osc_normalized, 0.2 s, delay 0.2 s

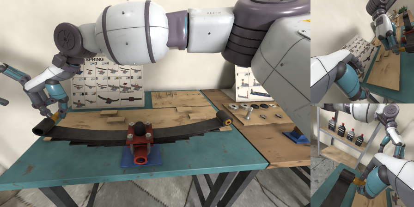R 626 312 151, -9 5 -99, 1 100 5, 7, tips 21 38 153, 24 74 155, 9 56 78. L 711 493 185, 17 -20 -97, -63 73 -26, 57, tips 21 -19 153, 30 -97 155, 6 -96 155. Base. Head -4 31. Camera 271 -6 392, 85 -6 -52, -7 -100 0

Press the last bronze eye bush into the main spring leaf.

[0.017, -0.002, 0.058, 0.000, 0.000, 0.056, 1.00, 0.000, 0.000, 0.000, 0.000, 0.000, 0.000, 0.000, 0.000, 0.000, 0.000, 0.000, 0.000, 0.000, 0.000, 0.000, 0.05, 0.000, 0.000, 0.000, 0.000, 0.000, 0.000, 0.000, 0.000, 0.000, 0.000, 0.000, 0.000, 0.000, 0.000]
